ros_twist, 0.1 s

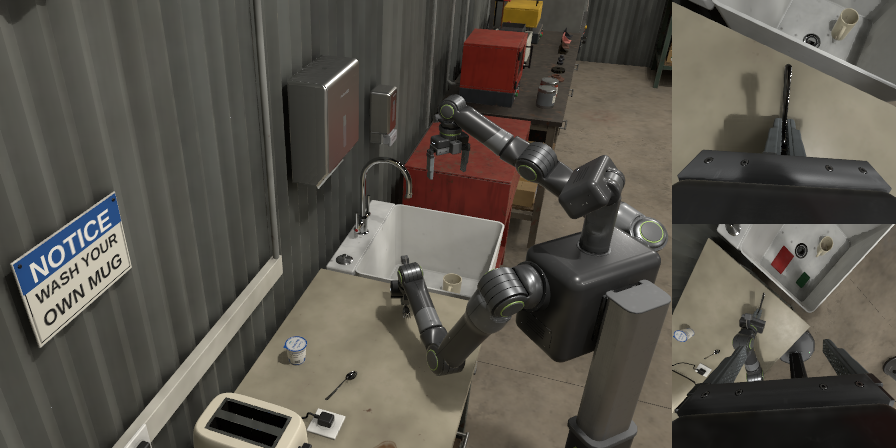R 597 86 492, 0 0 -100, 0 -100 0, 110. L 584 218 29, 43 -19 -88, -41 -91 0, 6. Camera -888 1104 1386, 78 -34 -52, -40 -92 -1

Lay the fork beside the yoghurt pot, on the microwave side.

right_twist: {linear: {x: 0.000, y: 0.000, z: 0.000}, angular: {x: 0.00, y: 0.00, z: 0.00}}
right_gripper: {position: 0.110}
left_twist: {linear: {x: -0.048, y: 0.114, z: 0.162}, angular: {x: -0.01, y: 0.02, z: 0.04}}
left_gripper: {position: 0.004}
